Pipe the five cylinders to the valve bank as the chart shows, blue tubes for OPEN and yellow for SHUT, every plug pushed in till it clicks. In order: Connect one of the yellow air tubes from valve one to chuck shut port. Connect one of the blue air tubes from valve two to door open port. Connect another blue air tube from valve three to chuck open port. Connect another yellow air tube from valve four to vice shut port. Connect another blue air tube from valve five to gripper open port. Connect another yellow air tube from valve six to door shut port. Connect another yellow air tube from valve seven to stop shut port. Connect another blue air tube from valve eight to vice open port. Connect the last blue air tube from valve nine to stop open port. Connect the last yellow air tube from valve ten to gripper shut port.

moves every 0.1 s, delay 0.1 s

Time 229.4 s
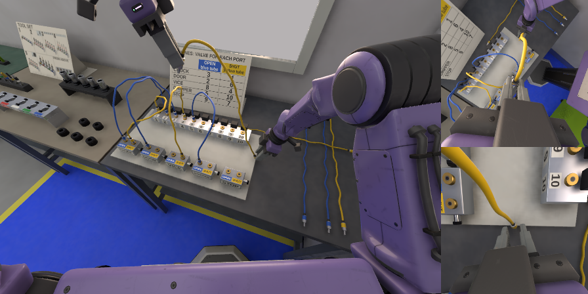C553 R540649350469595504513500599025e551528297 L476546346534594506515500401011e426508266

R498507500
hold
hold
hold
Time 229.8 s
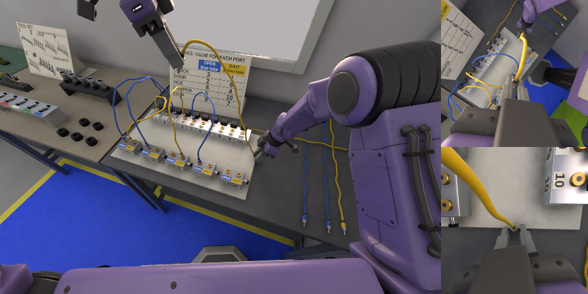C553 R539651350469595504513500599025e550530299 L476546346534594506515500401011e426508266

R500500500500500500475
hold
hold
hold
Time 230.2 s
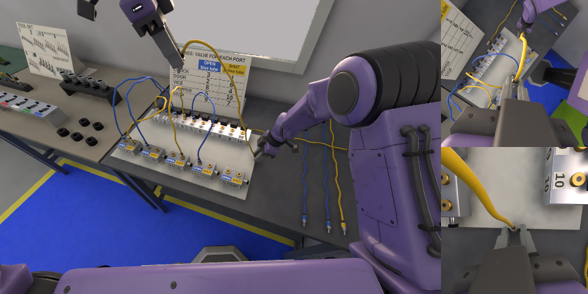C553 R539651350469595504513500599025e550530299 L476546346534594506515500401011e426508266

hold
hold
R500499500
R498495500 L498500500
R494489500 L495500501
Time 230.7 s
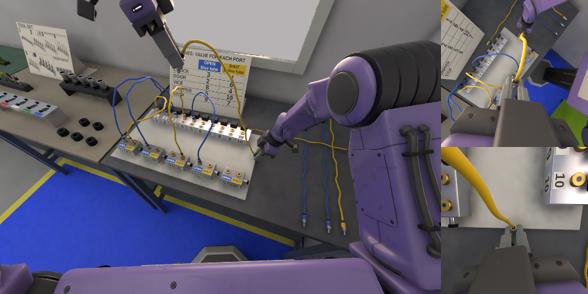C553 R539651350469595504513500599011e550530299 L476546346534594506515500401011e426508266

R489481501500501501500 L489502501
R485475503500504501500 L482504502500499500500
R482473507501508503500 L474511503500497500500
R480474511501513504500 L466517504500495501500
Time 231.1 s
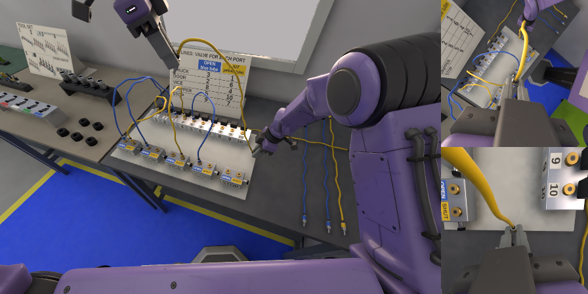C553 R536645351469595505515500599011e548527296 L472547347534594506516500401011e424508266

R479475514501517505500e491490488 L460523504500494501500
R479476516501519506500 L457526504500493502500
R479476517502521506500 L457528504500493502500
R479477517503521506500e493491488 L457528504500493502500
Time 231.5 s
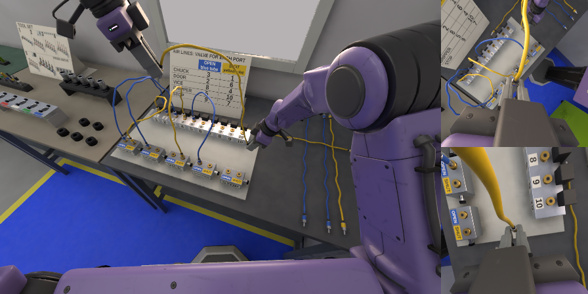C553 R529637355465593512533500594011e544524292 L460554348533594508522500403011e418508264

R480477518503521506500e498490489 L458529504500492501500
R482478518503520506500e502491491 L459528505499492501500
R485481516503517505500e502492492 L465524504499493501500
R488486512503514503500e501494494 L473518503
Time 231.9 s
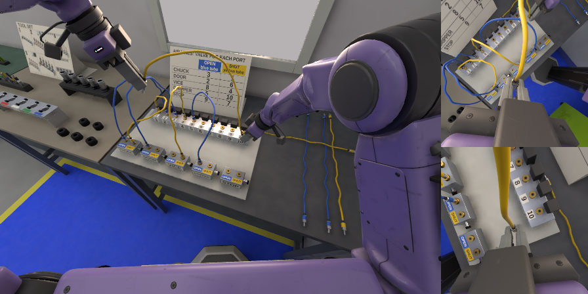C553 R523630361463590523554501584011e543521289 L446563349531595510531500405011e412510262

R492491507502508502500 L484510502500498501500
hold
L498501500
hold
